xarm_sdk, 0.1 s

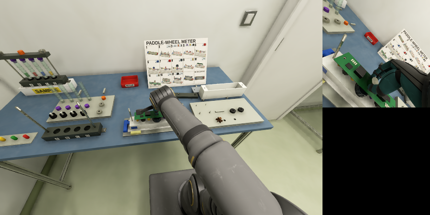R 390 129 105, 4 0 -100, 100 2 4, 14, tips 13 25 104, 20 51 105, 5 53 105. Base. Head -7 47. Camera 18 150 530, 68 -8 -73, -12 -99 0
arm.set_servo_cartesian([389.9, 129.5, 104.7, 177.8, -0.1, 90.9])
arm.set_gripper_position(151)
arm.move_thumb(12.5, 24.8, 104.0)
arm.move_index(19.8, 50.9, 105.3)
arm.move_middle(4.9, 52.7, 105.3)
base.move(0.0, 0.0, 0.0)
head.move(-6.8, 47.1)

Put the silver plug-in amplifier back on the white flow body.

arm.set_servo_cartesian([390.1, 129.0, 98.0, 177.8, -0.1, 90.9])
arm.set_gripper_position(0)
arm.move_thumb(12.7, 38.4, 100.1)
arm.move_index(18.9, 46.0, 103.8)
arm.move_middle(4.7, 44.4, 102.0)
base.move(0.0, -0.1, 0.0)
